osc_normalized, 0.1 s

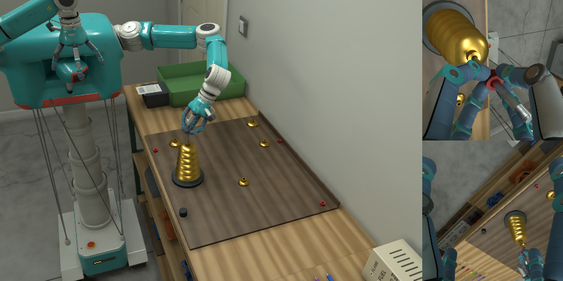R 352 51 453, 0 0 -100, 0 100 0, 126, tips 0 -73 123, 72 0 123, 0 72 123, -72 0 123. L 496 372 231, 1 -47 -88, 72 -61 34, 12, tips 0 14 123, 12 0 122, 0 -12 122, -13 0 124. Base. Camera 1544 54 998, -75 29 -60, 34 94 3

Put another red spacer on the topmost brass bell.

[0.000, 0.000, 0.000, 0.000, 0.000, 0.000, -1.00, 0.000, 0.000, 0.000, 0.000, 0.000, 0.000, 0.000, 0.000, 0.000, 0.000, 0.000, 0.000, -0.001, -0.001, -0.055, 0.000, 0.000, 0.000, 0.99, 0.000, 0.000, 0.000, 0.000, 0.000, 0.000, 0.000, 0.000, 0.000, 0.000, 0.000, 0.000, 0.000, 0.000, 0.000]
